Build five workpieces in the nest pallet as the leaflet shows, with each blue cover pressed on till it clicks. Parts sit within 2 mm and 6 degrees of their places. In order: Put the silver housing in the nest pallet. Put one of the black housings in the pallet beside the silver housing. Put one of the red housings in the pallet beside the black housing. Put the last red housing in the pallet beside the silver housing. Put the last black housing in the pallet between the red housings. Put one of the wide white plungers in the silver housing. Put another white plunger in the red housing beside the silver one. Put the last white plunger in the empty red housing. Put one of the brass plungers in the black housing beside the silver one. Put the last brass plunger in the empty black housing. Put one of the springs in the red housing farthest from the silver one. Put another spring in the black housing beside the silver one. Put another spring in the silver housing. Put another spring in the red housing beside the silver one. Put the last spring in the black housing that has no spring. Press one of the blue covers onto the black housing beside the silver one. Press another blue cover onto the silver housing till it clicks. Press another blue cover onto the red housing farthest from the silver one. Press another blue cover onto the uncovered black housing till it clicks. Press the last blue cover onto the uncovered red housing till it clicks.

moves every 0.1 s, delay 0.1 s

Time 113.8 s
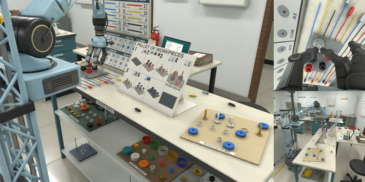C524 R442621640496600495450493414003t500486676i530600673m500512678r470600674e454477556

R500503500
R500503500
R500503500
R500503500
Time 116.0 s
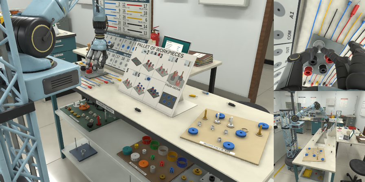C524 R442626640496600495450493414011t500482676i530601673m500516678r470601674e454480558

Ri500515490r500516489
Ri500512492r500513490
Ri500509494r500509493
Ri500507495r500506495
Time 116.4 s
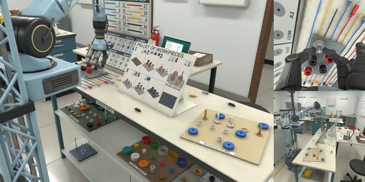C524 R442626640496600495450493414019t500477676i530618662m500520679r470619661e454480558

Ri500504496r500504497
hold
Ri500503497r500503497
Rr500501499
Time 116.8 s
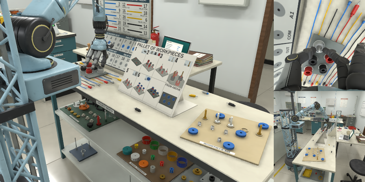C524 R442626640496600495450493414019t500477676i530620661m500520679r470623658e454480558

R500499500i500505496r500501499
R500496500i500505496r500502498
R500491500
R500485499i500501499
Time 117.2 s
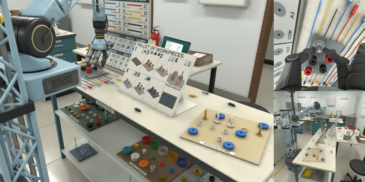C524 R442625641496600495450493414019t500477676i530623658m500520679r470623659e454479558

R500479498499500500500i500501499
R501473495
R504471487i500502498
R508473473
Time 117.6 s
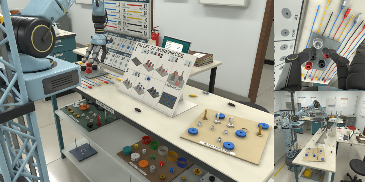C524 R442616639496600494450493414019t500477676i530623659m500520679r470623658e454474555

R511480461e503468472
R513489451
R513495443i500503497
R515496435
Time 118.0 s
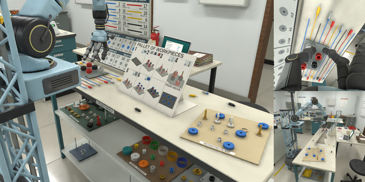C524 R446609622496600495450493414019t500477676i530623659m500520679r470623658e455461543

R517496429
R519498426
R523500427
R528499429e506477460
